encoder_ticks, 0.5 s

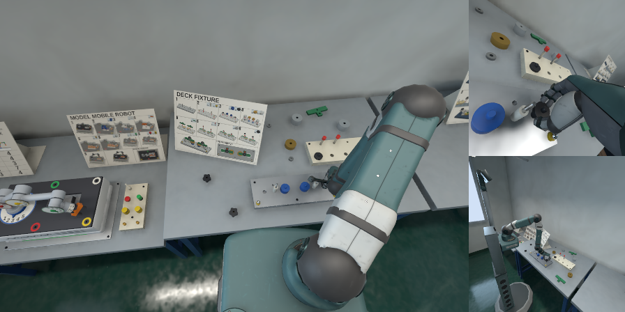R joints 32 61 125 -45 0, 438 -215 63, 2 -2 -100, 85 -52 3, 31, tips 15 23 124, 24 69 125, 7 70 125. Torso joints 860. Base. Head 2 58. Camera 9 175 948, 53 2 -85, 3 -100 0
2408,2744,3468,1540,2046,31,15,23,124,24,69,125,7,70,125,860,0,0,2048,2069,2709

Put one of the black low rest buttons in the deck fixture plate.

2409,2771,3445,1550,2066,17,18,50,116,22,55,121,6,55,120,860,0,0,2048,2069,2707
